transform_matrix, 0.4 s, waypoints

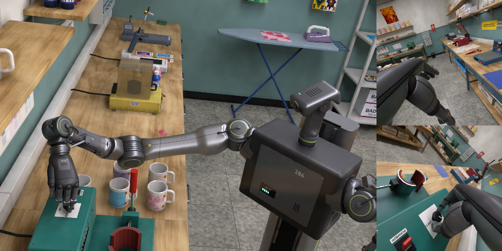R 754 -430 195, 10 4 -99, 34 94 7, 15, tips 18 33 148, 19 79 150, 8 53 83, -12 48 76, -26 48 68. L 432 408 381, 43 -5 -90, -61 -75 -25, 114, tips 18 13 147, 25 -124 148, 5 -124 149, -15 -125 145, -33 -123 122. Camera 1293 464 1102, -67 -55 -49, -68 72 12
right matrix: -0.935 0.341 0.100 0.754 0.346 0.937 0.039 -0.430 -0.081 0.072 -0.994 0.195; gripper: 0.015; thumb: 0.018 0.033 0.148; index: 0.019 0.079 0.150; middle: 0.008 0.053 0.083; ring: -0.012 0.048 0.076; little: -0.026 0.048 0.068
left matrix: 0.669 -0.607 0.429 0.432 -0.655 -0.754 -0.046 0.408 0.352 -0.251 -0.902 0.381; gripper: 0.114; thumb: 0.018 0.013 0.147; index: 0.025 -0.124 0.148; middle: 0.005 -0.124 0.149; ring: -0.015 -0.125 0.145; little: -0.033 -0.123 0.122

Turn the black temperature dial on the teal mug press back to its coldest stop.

right matrix: -0.935 0.341 0.100 0.754 0.346 0.937 0.039 -0.431 -0.081 0.071 -0.994 0.196; gripper: 0.000; thumb: 0.014 0.047 0.145; index: 0.022 0.063 0.146; little: -0.025 0.048 0.067
left matrix: 0.668 -0.607 0.430 0.432 -0.655 -0.754 -0.046 0.407 0.353 -0.251 -0.902 0.381
